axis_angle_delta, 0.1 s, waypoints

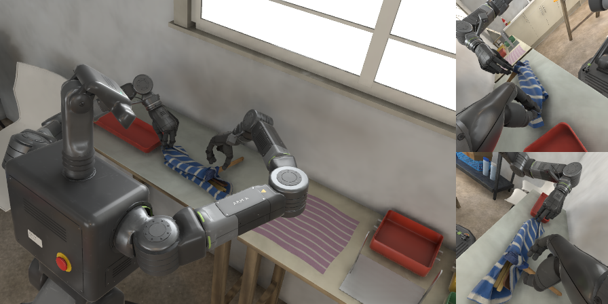R 533 -41 856, -13 0 -99, 4 100 -1, 34, tips 15 22 125, 24 71 125, 6 71 125, -10 40 66, -21 39 59. L 519 184 825, 0 -7 -100, 10 99 -7, 0, tips 13 -45 124, 25 -51 126, 7 -54 127, -10 -43 56, -22 -42 51. Base. Camera -319 -608 1757, 65 41 -64, 58 -81 7

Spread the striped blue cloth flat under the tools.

right position: 0.0 0.0 -0.5; rotation: -0.20 0.35 -0.91 0.1; gripper: 3.4; thumb: 0.0 0.0 0.0; index: 0.0 0.0 0.0; middle: 0.1 0.0 0.0; ring: 0.0 0.0 0.0; little: 0.0 0.0 0.0
left position: -0.1 0.0 0.0; rotation: 0.99 0.14 0.02 0.8; thumb: 0.7 -3.9 -2.3; index: -0.8 2.3 -1.2; middle: -0.4 2.4 -1.5; ring: 0.0 0.0 0.0; little: 0.1 0.1 0.1
base: 0.0 0.0 -0.1
